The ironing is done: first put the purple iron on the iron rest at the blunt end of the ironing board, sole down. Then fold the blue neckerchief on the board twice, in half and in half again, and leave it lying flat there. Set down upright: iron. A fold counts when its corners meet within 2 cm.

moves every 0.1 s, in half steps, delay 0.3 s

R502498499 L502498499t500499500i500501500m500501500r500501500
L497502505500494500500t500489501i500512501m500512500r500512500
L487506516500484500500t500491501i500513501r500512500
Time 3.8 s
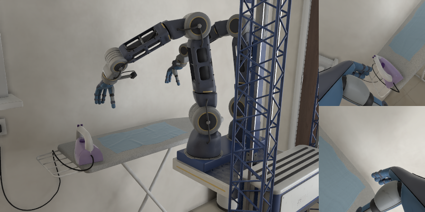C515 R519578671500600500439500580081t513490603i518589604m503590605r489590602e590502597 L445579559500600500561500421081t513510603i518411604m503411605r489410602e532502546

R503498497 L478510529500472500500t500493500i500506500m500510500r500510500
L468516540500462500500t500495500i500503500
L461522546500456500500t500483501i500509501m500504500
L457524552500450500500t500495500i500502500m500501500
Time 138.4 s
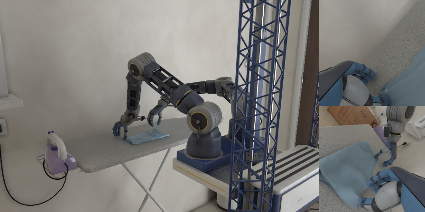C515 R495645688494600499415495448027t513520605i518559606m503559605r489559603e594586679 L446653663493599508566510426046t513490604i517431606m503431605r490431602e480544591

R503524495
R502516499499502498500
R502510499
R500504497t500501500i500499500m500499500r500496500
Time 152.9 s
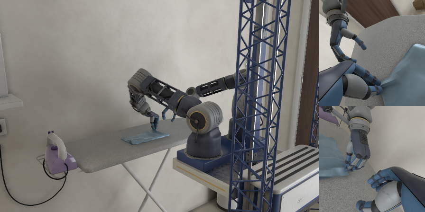C515 R514641706472594479407480532040t513513604i518565605m503566605r489566603e620574675 L493650691504600504425505434000t512468606i518458605m503461606r489461603e479565604

Lt502482494i499510496m501505497
hold
hold
hold
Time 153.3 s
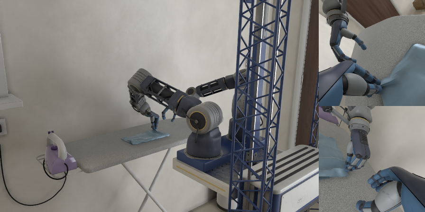C515 R514641706472594479407480532040t513513604i518565605m503566605r489566603e620574675 L493650691504600504425505434000t512466606i518457606m504461606r490462603e479565604

L500498497
hold
hold
L500494497
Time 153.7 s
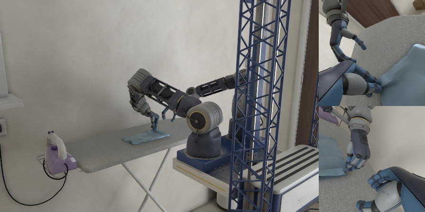C515 R514641706472594479407480532040t513513604i518565605m503566605r489566603e620574675 L493650691504600504425505434000t511465606i518459605m504461606r490462603e479565604

L500488494
L498482491500500497500
L497480487505500493500
L493480482509500489500
L490482479514500483500
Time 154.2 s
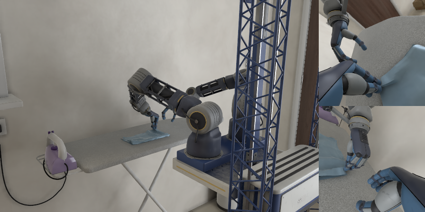C515 R514641706472594479407480532040t513513604i518565605m503566605r489566603e620574675 L493648690504600504425505434000t511465606i518459605m504461606r490462603e478563603

L489484475516500479500
L488486473516500479500
L488488473514500480500
L487492472514500480500
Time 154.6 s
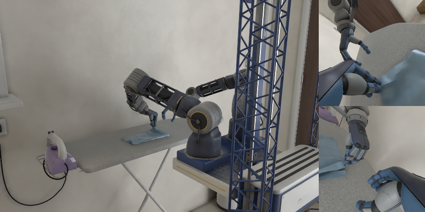C515 R514641706472594479407480532040t513513604i518565605m503566605r489566603e620575675 L492645687514598511427518434000t511465606i518459605m504461606r490462603e471566594

L487494469516500479500
L488498471516500479500
L489500475513500481500
L490502479511500485500
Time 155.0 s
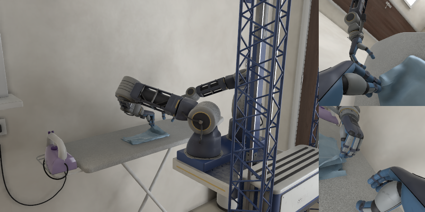C515 R514641706472594479407480532040t513513604i518565605m503566605r489566603e620575675 L489643682529593522431537438000t511465606i518459605m504461606r490462603e463574583

L491502484509500489500
L497502487506500492500
hold
hold
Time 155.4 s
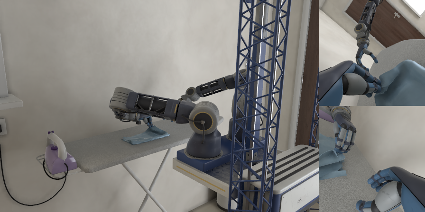C515 R514641706472594479407480532040t513513604i518565605m503566605r489566603e620575675 L487643677541586531437551442000t511465606i519459605m504461606r490462603e459583576

hold
hold
R495498497503492500500t500502500i500499500m500499500r500496500 L499496493503498500500
R488498495507482502500t500507500i500496500m500498500 L500494487506496498500
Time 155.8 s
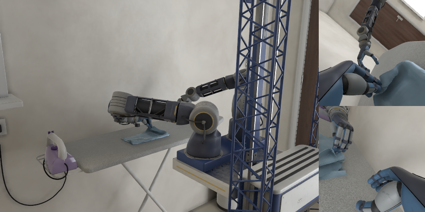C515 R514641706472594479407480532040t513513604i518565605m503566605r489566603e619574675 L487643676543584533438554443000t511465606i518459605m504461606r490462603e458584575

R484498493510472502500t500502500i500499500m500499500 L500492479509492498500
R479498491513466502500t500506500i500497500m500498500 L502492475510490499500
R473498486515458506500t500501500i500499500m500499500 L501492470510488499500
R471500485517452504500t500505499i500496499m500498499 L503494469512488498500
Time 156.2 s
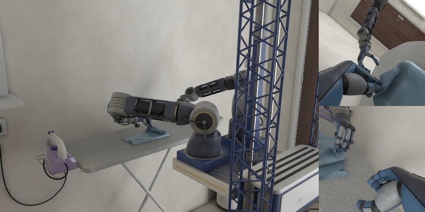C515 R512641705474594480405478523035t513516604i518563605m504565605r489563603e618580676 L486642674543583536440556443000t511465606i519459605m504461606r490462603e457585570

R469502482518448506500t500498500i499500500m500498500 L503498466514488498500
R469502479518446506500i500501500m500499500 L503498466514488498500
R472502476519446504500 L504502468512486498500
R474502475519446504500 L504502468512486498500
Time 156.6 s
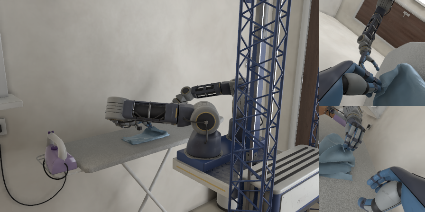C515 R506642703477596483404475487029t513520604i518560605m504563605r489562603e610590678 L487641669540579547446561443000t511465606i519459605m504461606r490462603e454589558

R474502472518446506500 L506506466513488500500
R475504471519444507500e433520499 L505508469513488500500
R478506471521444506500 L504508473512490498500
R481510469519446504500 L505508478509492498500
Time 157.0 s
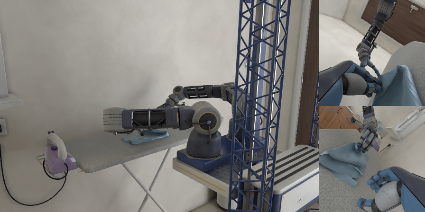C515 R501642699479597487416476451033t513517604i518562605m504562605r489562603e600593679 L487642663536574557452567443000t511465606i519459605m504461606r490462603e454595548

R484512469519446504500 L504506483507494499500
R487512469519446504500 L504502489506496500500
R488512471517452504500 L500500494
R492512472514458504500 L500500497500498500500
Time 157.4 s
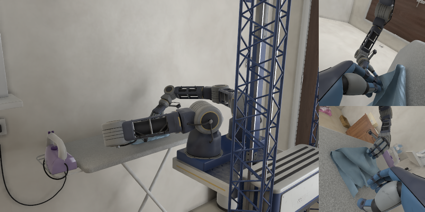C515 R496644693479598493446482418033t513517604i518562605m504562605r489562603e586596678 L488644657531569566457572445000t511465606i519459605m504461606r490462603e455605537

R496512477511472504500
R499510483506486500500
R500508487
R499506490
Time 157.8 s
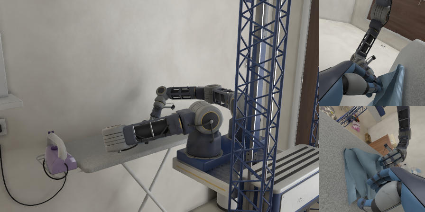C515 R493648686477597498483494402033t513517604i518562605m504562605r489562603e576595676 L487644656530567568458573446000t511465605i519459605m504461606r490462603e456608534

hold
hold
hold
R502506499500500506500t500502500i500499500r500498500e508518501
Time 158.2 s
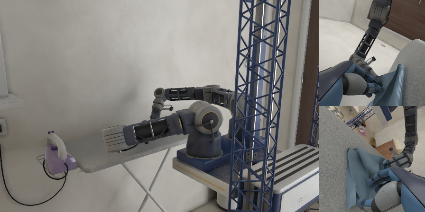C515 R492650684477597498487495401033t513517604i518562605m504562605r489562603e576596676 L488644656530567568458573446000t511465605i519459605m504461606r490462603e456608534

R503512500498500507500t500507499i500497500m500498500
R504512499498500504500t500502500i500499500m500499500
R502508499500500503500t500505500i500497500m500498500r500495500
R502508499t500497500i500500501m500499500r500500499
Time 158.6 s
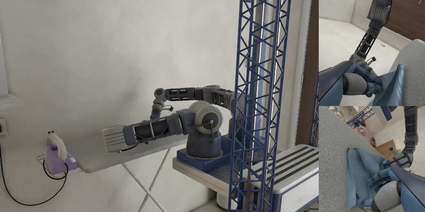C515 R492651684475597498487494401032t513518604i518562605m504562605r489561603e577599676 L488644656530567568458573446000t511465605i519459605m504461606r490462603e456608534

R502506499t500497500
Ri500501500
Rt500498501r500501500
Rt500498501
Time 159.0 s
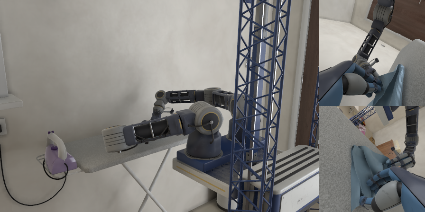C515 R492653684474596497487494401026t513522604i518559605m504560605r489558602e577599676 L488644656530567568458573446000t511465605i519459605m504461606r490462603e456608534

hold
Rt500499500r500497500
R502502496t501504500i500497500m500499500r500494500
R502502496498500501500t501508498i500495499m500498499
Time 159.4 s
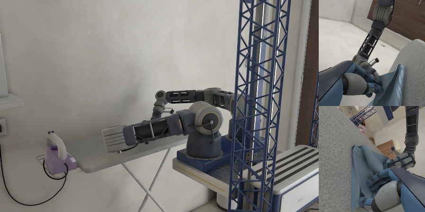C515 R492653684474596497487494401028t512520604i518560605m504560605r489560602e577599676 L488644656530567568458573446000t511465605i519459605m504461606r490462603e456608534

R502502493t501512497i500494498m500497499
R502500493497500500500i500494499m500497500r500498500
R500500494497500500500t501506499m500498500
R500498494m500498500
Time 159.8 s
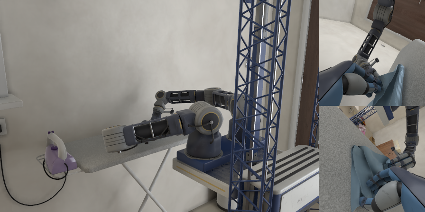C515 R492653683473596497487493401021t512524604i517557605m504559604r489555602e578600677 L488644656530567568458573446000t511465605i519459605m504461606r490462603e456608534

R502498496498500501500t500502500i500497500m500498500r500498500
Rt500503500m500497500r500497500
Ri500498500
Rt500503500i500497500m500497500r500497500
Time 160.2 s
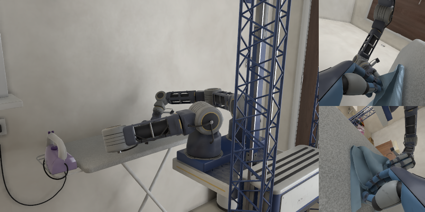C515 R492654682473596495487492401010t513532602i517552604m504556604r489554602e578600676 L488644656530567568458573446000t511465605i519459605m504461606r490462603e456608534

Rt500503499i500496499
Rm500498500r500497500
Rt500499501i500498500
Rt500497501i500500501
Rt500496502i500501501r500499500
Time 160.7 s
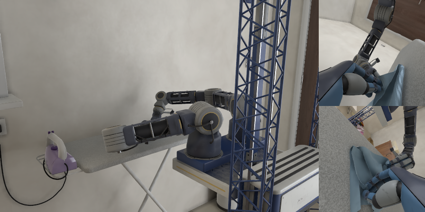C515 R492654682473596495487491401002t513536602i517549604m504552604r489549602e578600677 L488644656530567568458573446000t511465605i519459605m504461606r490462603e456608534

Rr500498500
Rt500497501
hold
hold
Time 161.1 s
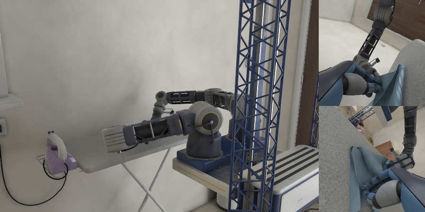C515 R492653682473596495487491401005t513533603i517549605m504551604r489547602e578600677 L488644656530567568458573446000t511465605i519459605m504461606r490462603e456608534

Rm500500501
Rt500498501
R500502500t500496501i500503501m500502501r500504501
R501502502t499492501i500507501m500505500r500510501
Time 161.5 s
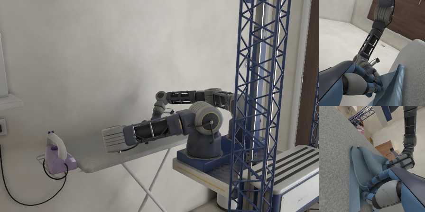C515 R492653682473596495487491401006t513531603i517549605m504551604r489546602e578600677 L488644656530567568458573446000t511465605i519459605m504461606r490462603e456608534

R503502503502500499500t499491501i500508501m500505500r500511500
Rt500489501i500510500m500505500r500509500
R501502502503500500500t500489501i501509500
Rt500489501i501508500m500502500
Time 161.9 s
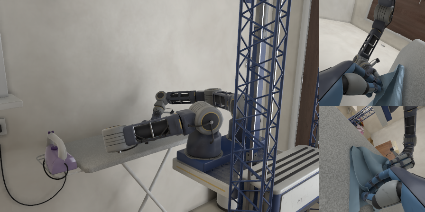C515 R492653682473596495487491401010t513530604i517550605m504553605r489550603e578600676 L488644656530567568458573446000t511465605i519459605m504461606r490462603e456608534

Rt501490501
Rt501491501
Rt502492501
Rt502495501i500503501r500498500
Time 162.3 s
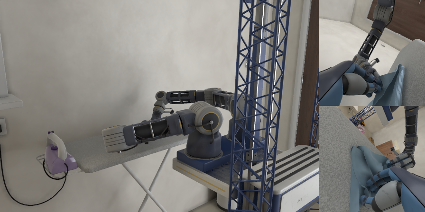C515 R492653683473596496487492401024t512523604i518560605m504558605r489559603e578600676 L488644656530567568458573446000t511465605i519459605m504461606r490462603e456608534

R502500499502500499500t502504500i499498500m500498500r500496500 L503498497
R503496497504500499500t502509498i499495499m500497499 L509496495
R503490495507500499500t502512498i500493499m500497499 L514496491
R503486495510500499500t501508498m500497499r500498500 L514494488
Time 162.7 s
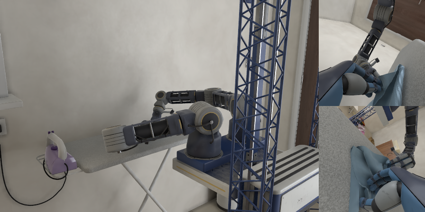C515 R492653683473596496487493401029t512520604i518563606m504558605r489558603e578600677 L488644656530567568458573446000t511465605i519459605m504461606r490462603e456608534

R502488493512500498500t500505499i500497500 L512494490
R502492493509500498500t499493502i500499501m500501501r500501500 L512496492
R500494494506500500500t499495502i500501501m500501501r500498500 L510496494
Rt499493502i500500501r500502500
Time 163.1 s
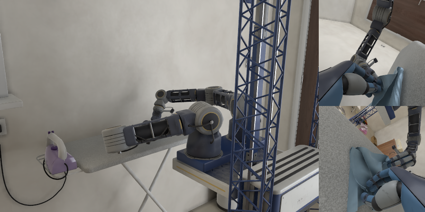C515 R493652683474597502487499401013t514530602i518556605m504555604r489554603e580596677 L490643654530567568458573446000t511465605i519459605m504461606r490462603e456608532

Rt500497501i500499500
hold
hold
R503496497493500501500
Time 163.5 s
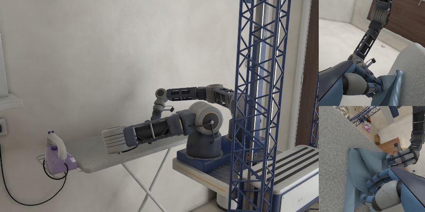C515 R493651682475597506487503401019t512524604i518556606m504555605r489555603e580595677 L491643654530567568458573446000t511465605i519459605m504461606r490462603e457608532

R503494495484500503500
R504494492481500503500
R504496492483500501500
R502496490488500502500
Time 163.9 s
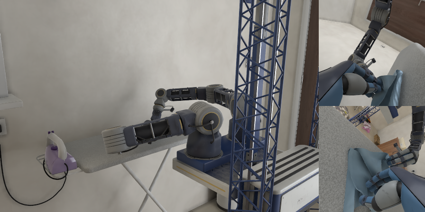C515 R493651682474597504487500401020t513523605i518556605m504555605r489556603e580596677 L491643654530567568458573446000t511465605i519459605m504461606r490462603e457608532

R501498489491500502500
R502500490493500501500
R501502492493500501500
R500500494
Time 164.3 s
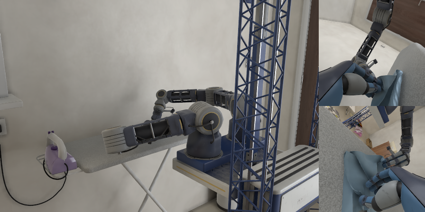C515 R493650680472596492487488402020t513523605i518555605m504555605r489556603e580599677 L491643654530567568458573446000t511465605i519459605m504461606r490462603e457608532

hold
hold
hold
R500500497496500501500
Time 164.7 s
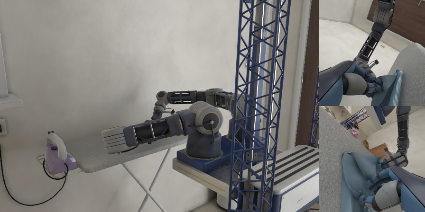C515 R493651678472595487487483402020t513523605i518555605m504555605r489556603e580601677 L491643654530567568458573446000t511465605i519459605m504461606r490462603e457608532

R499502496490500501500
R499504493488500502500
R499502493488500502500
R500502497487500500500
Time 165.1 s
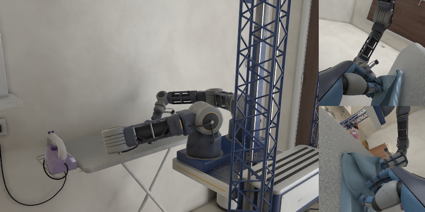C515 R493651678472595485487481403020t513523605i518555605m504555605r489556603e579602677 L491643654530567568458573446000t511465605i519459605m504461606r490462603e457608532

R499502498486500502500
R500502500490500503500
R502502499494500502500
hold
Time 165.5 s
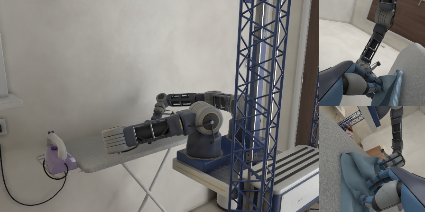C515 R492652677471593476487472405020t513523605i518555605m504555605r489556603e577605676 L491643654530567568458573446000t511465605i519459605m504461606r490462603e457608532

hold
R499502498504500499500
R499502498506500498500
R497502500507500499500
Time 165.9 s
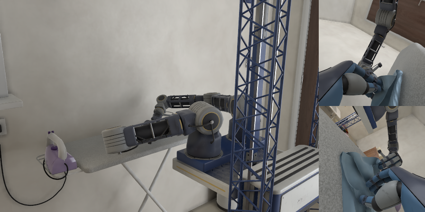C515 R492652677470591472487468406019t512524605i518555605m504555605r489556603e576606675 L491643654530567568458573446000t511465605i519459605m504461606r490462603e457608532

R497502503507500499500t500498500
R498502504507500499500
R498502504507500499500t499496500
R500500503
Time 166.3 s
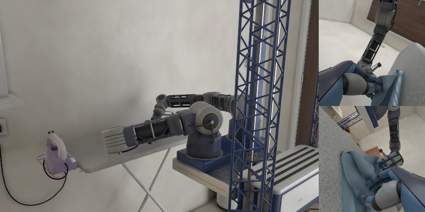C515 R492652678470593476487472405018t513525604i518555605m504555605r489556603e576605676 L491643654530567568458573446000t511465605i519459605m504461606r490462603e457608532

R500500503504500499500t499495501
Rt500496501
Rt500496501
hold
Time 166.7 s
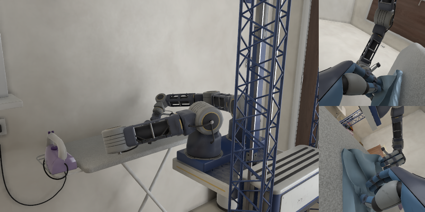C515 R491653679471594480487475404019t512524604i518555605m504555605r489556603e576604676 L491643654530567568458573446000t511465605i519459605m504461606r490462603e457608532

hold
R501500504496500501500
R502498509491500502500
R502498509491500502500t501497501
R502500509493500501500
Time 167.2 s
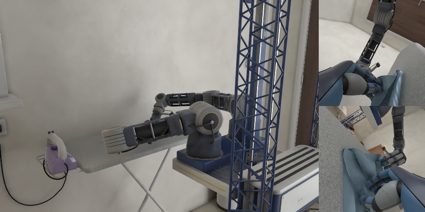C515 R491653679471594481487476404020t512523604i518555605m504555605r489556603e575604675 L491643654530567568458573446000t511465605i519459605m504461606r490462603e457608532

R504500507494500500500
R504500507496500501500
R504500507t501495501
R502500506
